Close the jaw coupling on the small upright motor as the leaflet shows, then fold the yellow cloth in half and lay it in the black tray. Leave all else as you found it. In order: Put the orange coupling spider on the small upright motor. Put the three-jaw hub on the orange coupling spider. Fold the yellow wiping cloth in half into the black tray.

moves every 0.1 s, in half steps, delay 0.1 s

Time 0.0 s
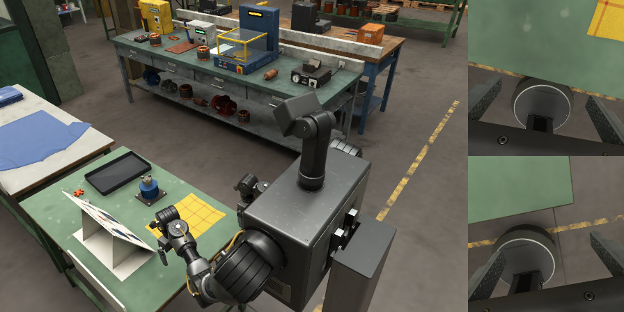C538 R505806523500600500563500578110e559761470 L428791465500600500563500578110e469749399

hold
B500500498
B500500491
B500500481
B500500471
R504500503 B500500462
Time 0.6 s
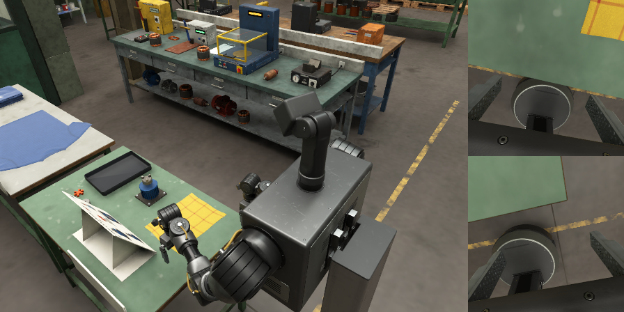C538 R511806525500600500566500575110e563761469 L431791470500600500566500575110e469749403

L502500504 B500500454
B500500445
B500500439
R502500499 L503498501 B500500433
B500500427
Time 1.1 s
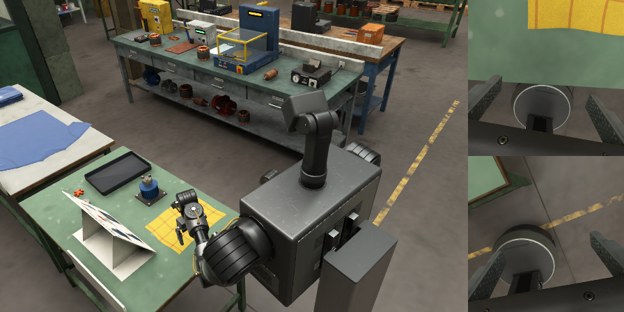C538 R537806531500600500580500560110e577761465 L448791492500600500580500560110e472749419

B500500421
B500500418
B500500415
B500500415
B500500415
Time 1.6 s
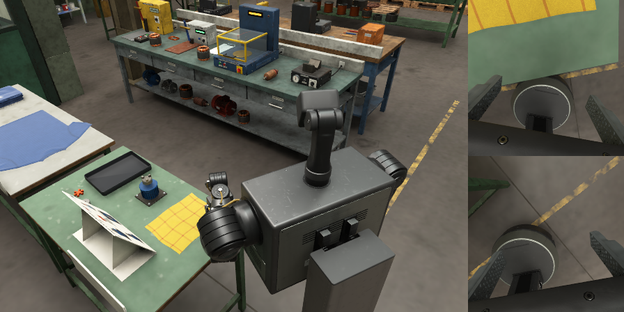C538 R577806529500600500594500534110e596761454 L481791518500600500594500534110e482749442

B500500415
L500500500 B500500415
R502500499 B500500418
B500500423
B500500428
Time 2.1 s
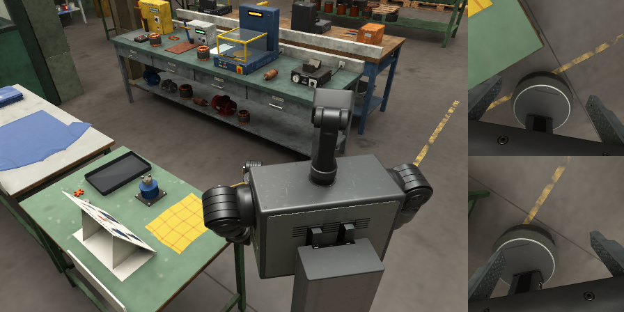C538 R615806515500600500600500505110e611761439 L520791533500600500600500505110e498749460

B500500435
L497500499 B500500440
R498498501 L497500499 B500500449
L497500499 B500500458
B500500466
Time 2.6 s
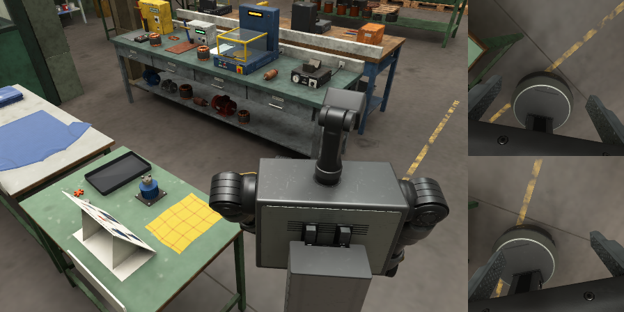C538 R637806500500600500599500485110e618761426 L548791537500600500599500485110e512749469

R496500502 L497500499 B500500475
L497500499 B500500485
R496500502 L496500500 B501500493
B507500494
B517500489
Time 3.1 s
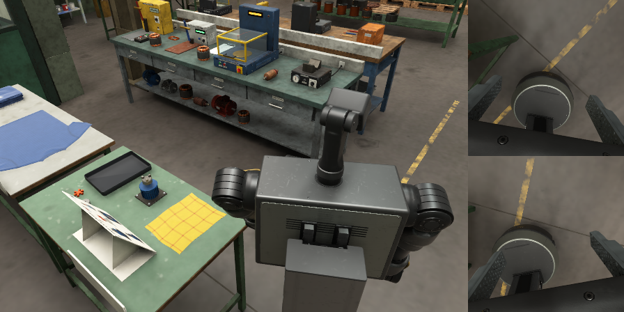C538 R643806496500600500598500480110e620761423 L555791537500600500598500480110e516749472

B528499481
R505504504 L506504506 B539499472
B550498466
B558498461
B563498456
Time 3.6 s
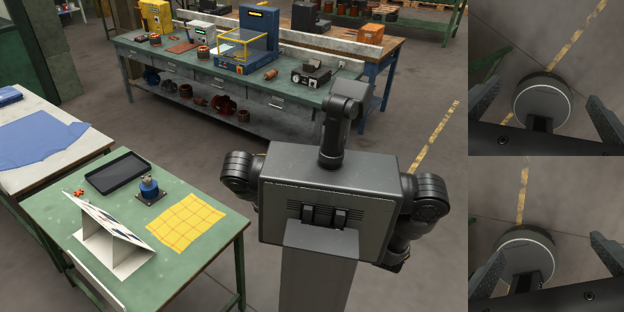C538 R658806506500600500595500470110e627761436 L575791557500600500595500470110e529749495

B569497452
B571497450
B571497451
B568497453
B565497454
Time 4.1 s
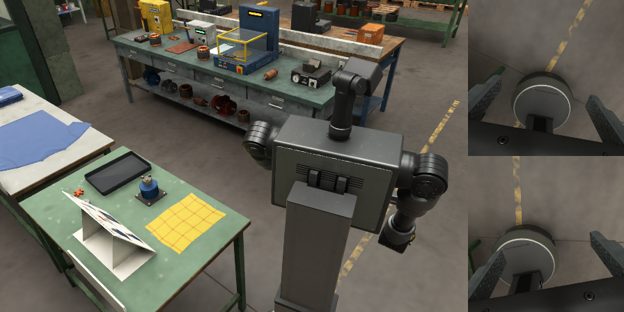C538 R685806521500600500589500454110e643761456 L612792584500600500589500454110e556749532

B557498460
B549498467
B540499472
B529499480
B517499489
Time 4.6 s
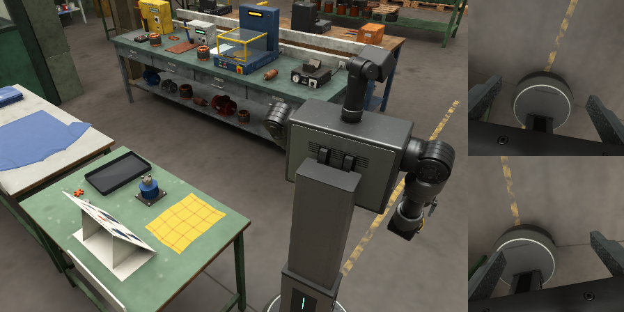C538 R705807527500600500583500444110e655761468 L640792599500600500583500444110e578749553

R496496497 L495496498
hold
hold
L499500498
hold
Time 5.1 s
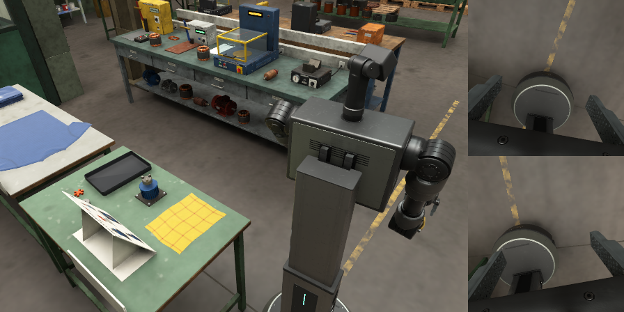C538 R705806527500600500582500443110e656761469 L640791600501600500582500443110e579749554

hold
hold
hold
B500500500
B502500502
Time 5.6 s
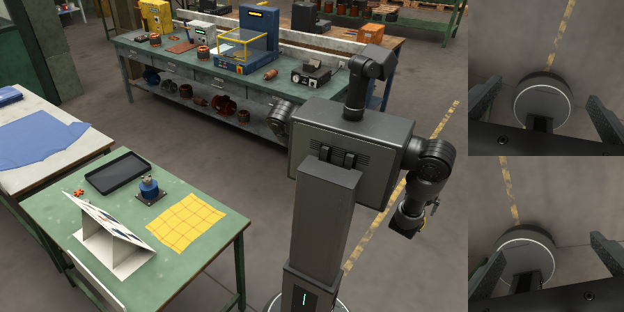C538 R705806527500600500582500443110e656761469 L641791600500600500582500443110e579749554

B507500506
B513500513
B519500520
B524501526
L497502504 B530501532
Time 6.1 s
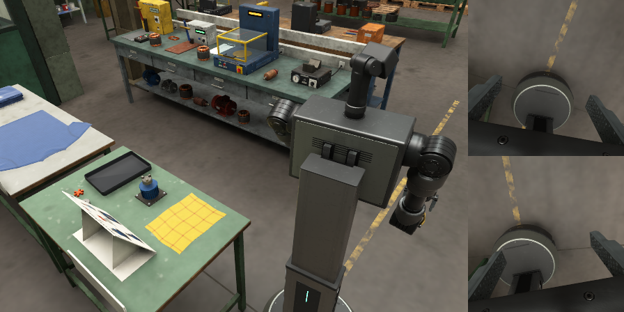C538 R707806538500600500585500447110e660761478 L639791608500600500585500447110e580749560

R497500504 B535501537
R499500503 B541502541
B546502546
B551503550
B556503554
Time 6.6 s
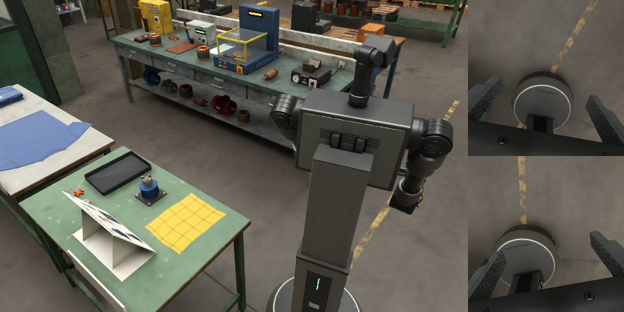C538 R707806574500600500592500460110e669761508 L630791633500600500591500460110e578749577

B560504559
R496500502 B564504560
B567505564
B570505565
R499500503 L496502502 B572505567
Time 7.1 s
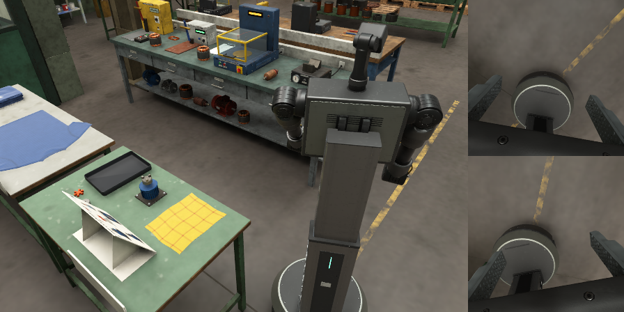C538 R697806629500600500598500481110e675761556 L608791669500600500598500481110e570749602

B573505567
B576506571
B578506573
B577506571
B579506573
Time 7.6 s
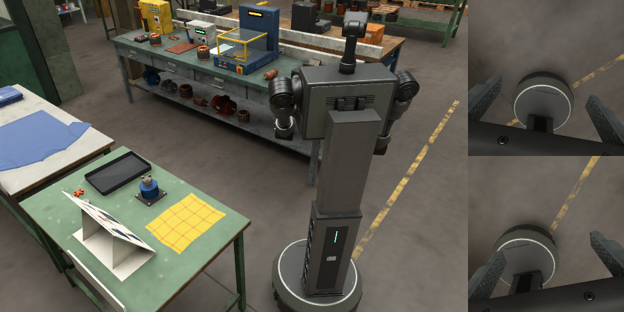C538 R670806688500600500600500507110e668761612 L575791704500600500600500507110e555749629

B577506571
B578506572
B577506571
B576505570
B575505568
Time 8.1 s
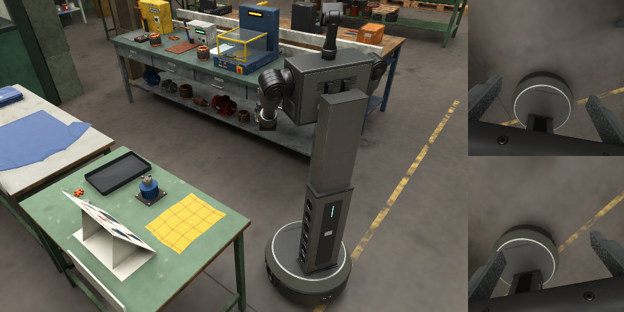C538 R629806739500600500594500533110e647761664 L533791729500600500594500533110e533749652

B571505566
L499498498 B567505564
B565504561
B561504555
B558504553
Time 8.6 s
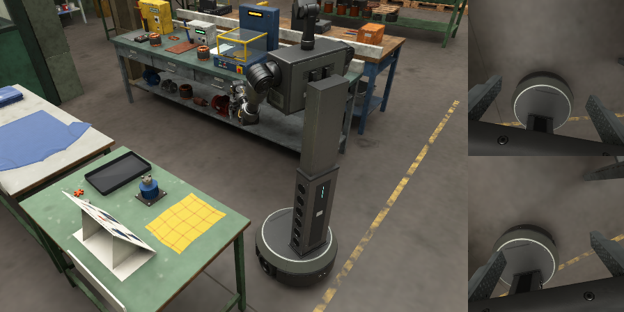C538 R583806773500600500584500554110e617761705 L491791741500600500584500554110e509749667

B553503549
B550503543
B544502538
L504498498 B539502534
R504498498 B533501528
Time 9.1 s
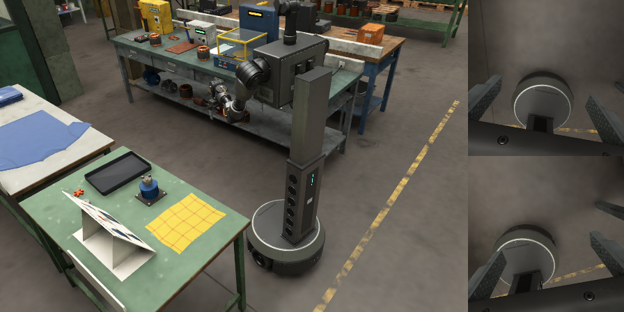C538 R545806791500600500574500567110e591761729 L460792744500600500574500567110e490749673

B528501523
B523501517
R504498498 L503498501 B517501513
B511501508
B505501503
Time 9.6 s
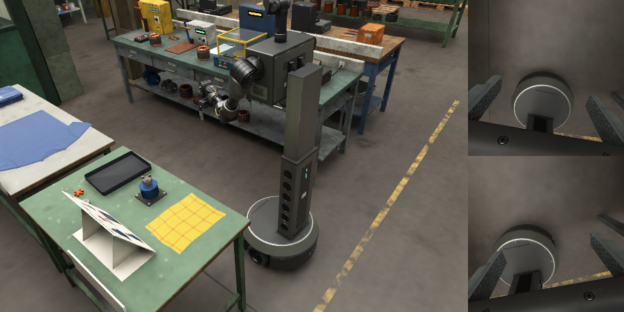C538 R529806797500600500570500572110e579761738 L447792745500600500570500572110e482749676

B502501504
B503501509
B505501516
B509501522
L495504498 B511501525
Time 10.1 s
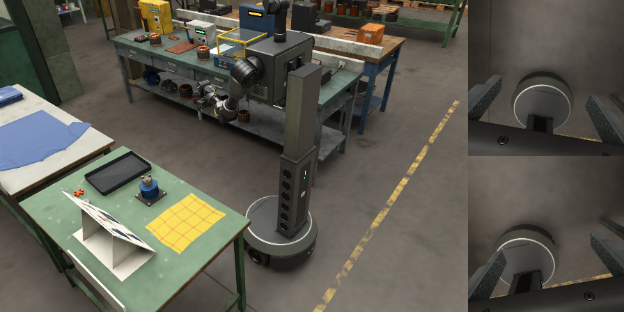C538 R523806796500600500567500575110e574761740 L443791742500600500567500574110e480749675

B514501530
R500500500 B517501535
B520501541
R497500499 L497500499 B522501544
B524501550
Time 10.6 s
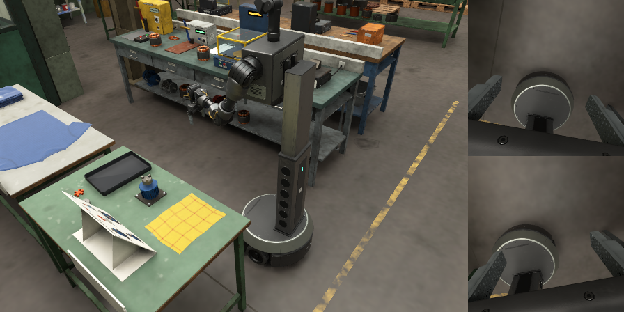C538 R497806795500600500555500583110e556761747 L426791729500600500555500583110e472749668

B526502555
R497500499 B528502558
B531502563
L499500498 B533502565
B533502570
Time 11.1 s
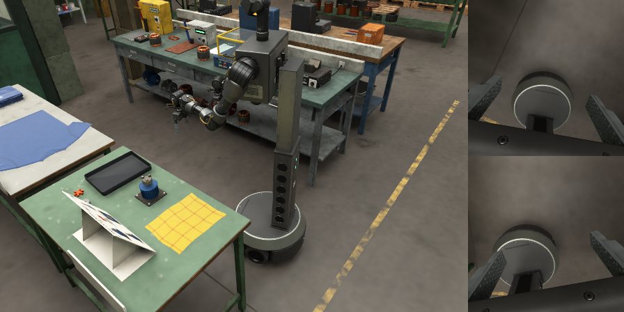C538 R456806785500600500534500594110e525761752 L403791705500600500535500594110e462749656

B535502575
B536502576
B538503581
L501500497 B539503584
R498500496 B539503585
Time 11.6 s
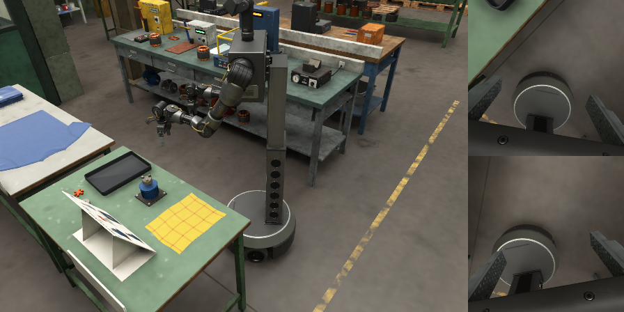C538 R410806760500600500505500600110e486761748 L383791667500600500506500600110e454749638

B539503585
B540503588
B540503586
B541503589
B540503589
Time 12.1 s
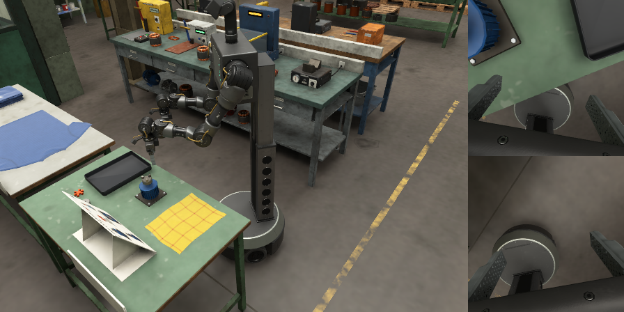C538 R371806719500600500474500596110e447761732 L375791622500600500474500597110e451749617

B539503587
B538503585
B537503583
B536503581
B535503577
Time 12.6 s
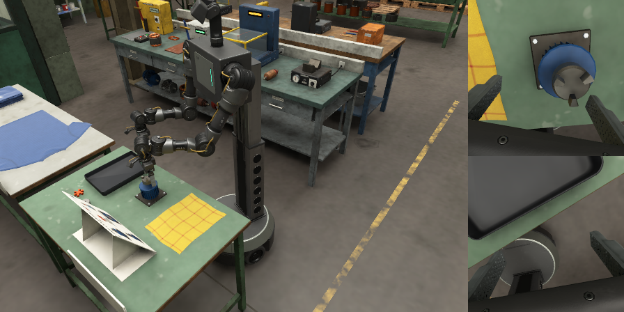C538 R348806669500600500445500584110e416761704 L381791578500600500445500584110e455749597

B534503575
B532503571
B531503567
R501498502 B529502561
L501498502 B527502556
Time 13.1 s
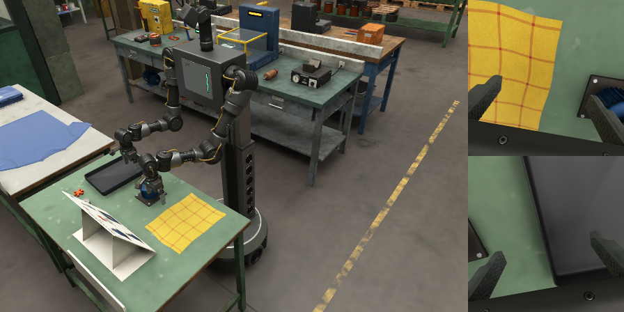C538 R341806623500600500425500567110e397761675 L396792543500600500426500567110e463749581

B524502552
R501500502 B522502547
B520501542
B518501537
L498500501 B514501531
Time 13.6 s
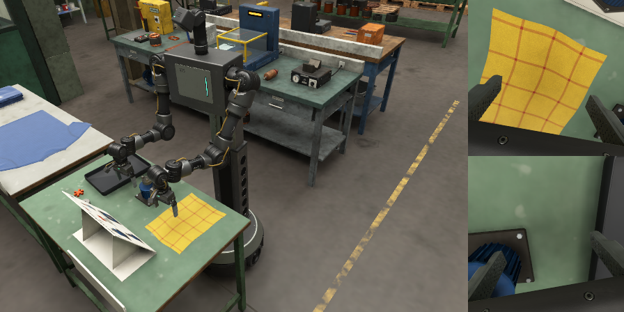C538 R343806593500600500415500553110e389761653 L411791523500600500415500553110e470749572

R499500503 B512501526
B509501520
B507501515
R499498503 B503501510
hold
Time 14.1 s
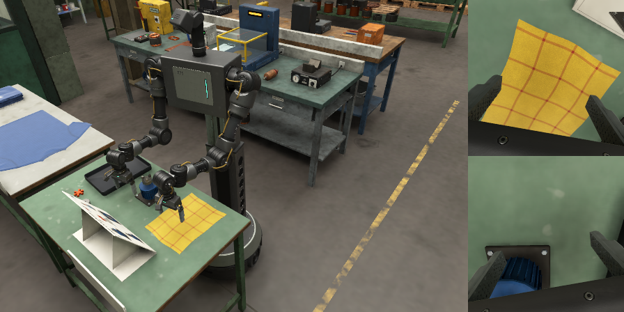C538 R345806581500600500412500547110e387761645 L417792517500600500412500548110e473749569

L499498503
L499498503
hold
hold
hold
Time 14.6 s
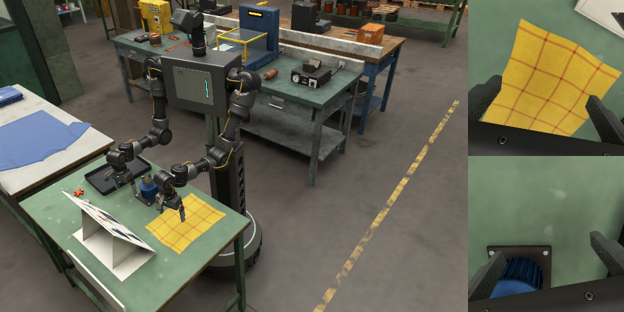C538 R345806581500600500412500547110e388761645 L417791517500600500412500547110e474749569

hold
hold
B500500500
R498498496
R493494488497500504500
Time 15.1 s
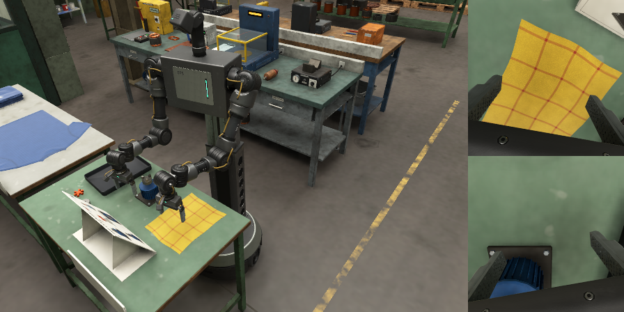C538 R345806581500600500412500547110e388761644 L417791517500600500412500547110e474749569

R484484475494498510500
R474474460491496516500
R466464446486496521500
R461456432482494526500
R459446420477492529500
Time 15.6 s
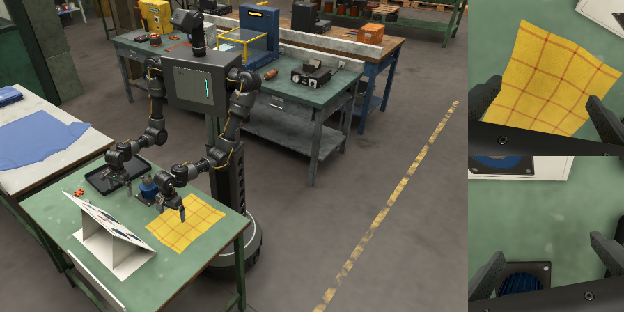C538 R338799570485599491411491545110e379760643 L417791517500600500412500547110e474749569

R461438412473490530500
R466432409472488531500
R474430410470486532500
R481432415469482531500
R487440423470480528500e402454496
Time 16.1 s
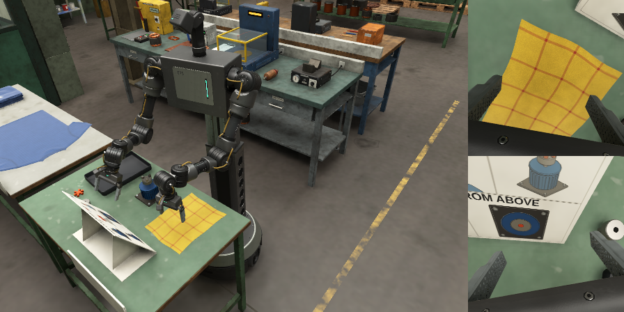C538 R330783549462586467411475539110e358753642 L417791517500600500412500547110e474749569

R494452435471478522500e399446498
R497466449474476519500e395438504
R499484469480472513500e402436512
R497502490487472509500e403428519
R491518512492474502500e406422524
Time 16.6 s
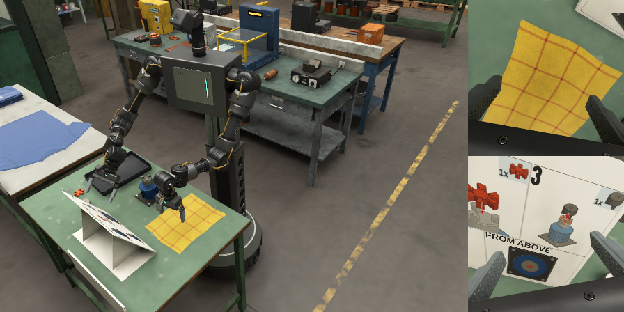C538 R328776538458571444409467526110e333738643 L417791517500600500412500547110e474749569

R482532535498476496500e412416530
R470542557504478491500e418414538
R462550580511482487500e425412543
R452554601517488482500e433412548
R446554618521496480500e443414549
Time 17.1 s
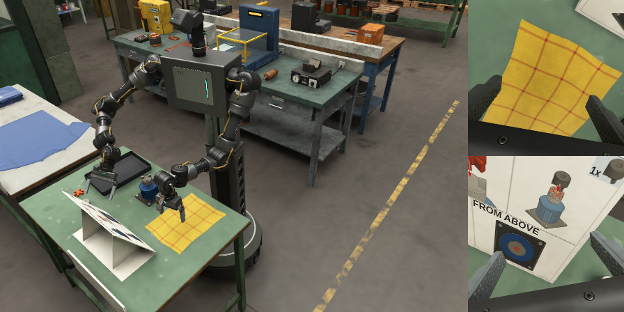C538 R321787553473576441404473510110e314717653 L417791517500600500412500547110e474749569

R444548631524502478500e453418551
R446544639524506478500e461424553
R450536639524512478500e470434553
R456530633524514478500e478444551
R464522622521516480500e484452545
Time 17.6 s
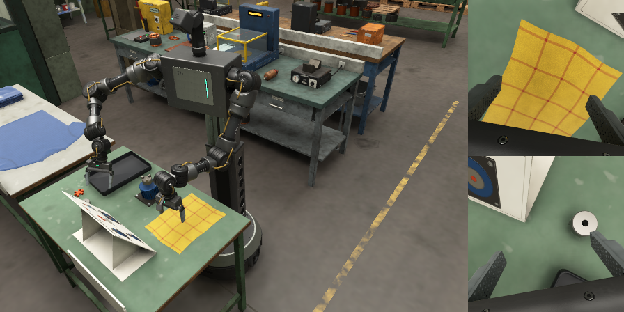C538 R309797587486590459401490513110e305699667 L417791517500600500412500547110e474749569

R473516606518514483500e489460538
R482512587516514487500e492468532
R487506568512512489500e495474523
R492504543508508493500
R496502523
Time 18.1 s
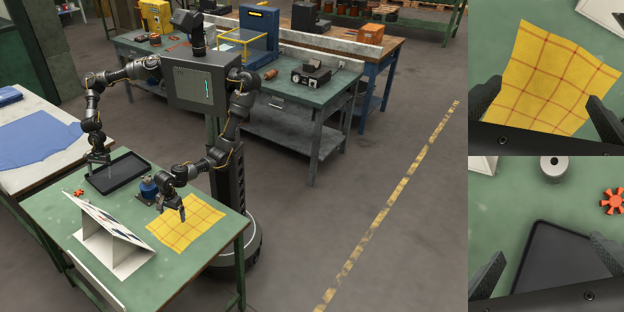C538 R304800607492595470403499523110e304691674 L417791517500600500412500547110e474749569

R499502507502500499500
hold
hold
hold
hold
R471506497500502500490
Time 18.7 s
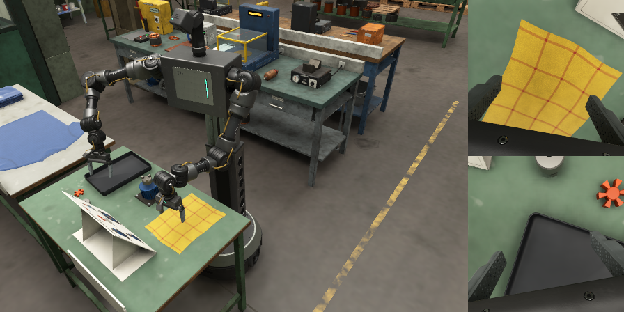C538 R304800608493595471403500523110e304691675 L417791517500600500412500547110e474749569

R441514496498506501475
R412524493497508499500
R401532490497508499485
R398540487496510502500
R404546486496510502500
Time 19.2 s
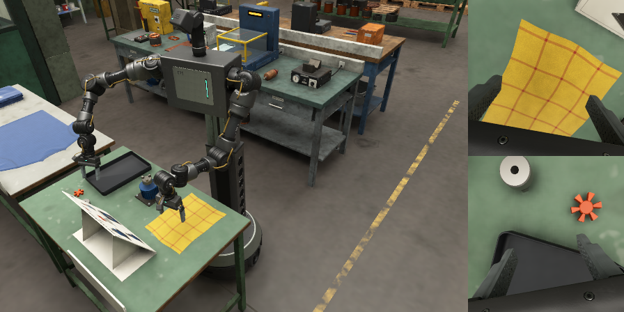C538 R284806607491595470404501529078e304696670 L417791517500600500412500547110e474749569

R421544484496508502500
R442536486498506501500
R468522492
hold
hold
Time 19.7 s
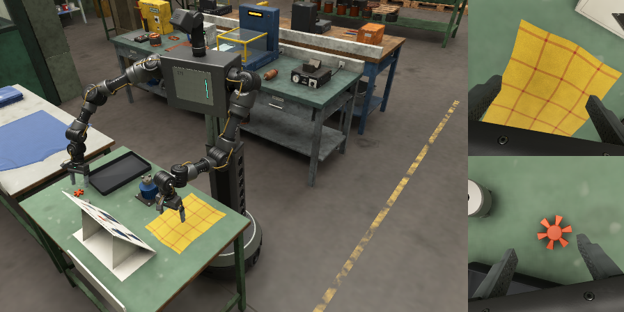C538 R271814604490594469406501533078e307703661 L417792517500600500412500547110e474749569

hold
hold
R489516492500498500496
R478532485500498500493
R479540482500496500500
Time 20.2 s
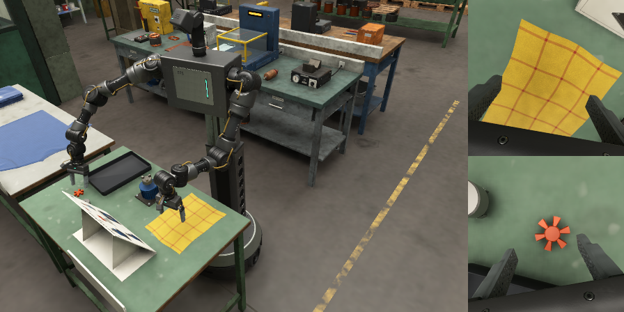C538 R270817603490594469405501532071e309707657 L417791517500600500412500547110e474749569

R483536486
R492534493
R497530499
R498518501
R500508500501500502497
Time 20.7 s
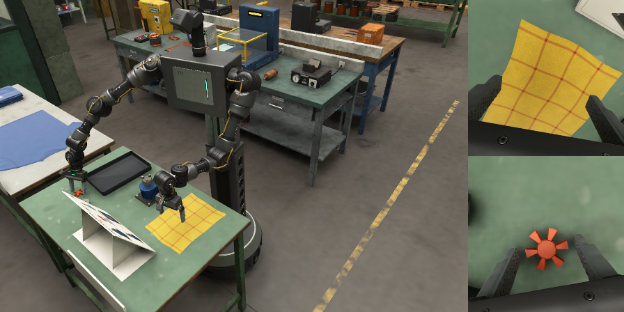C538 R267825602490594469405501531071e314715648 L417791517500600500412500547110e474749569

hold
R500500500
hold
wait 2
R500500500500500500495
hold
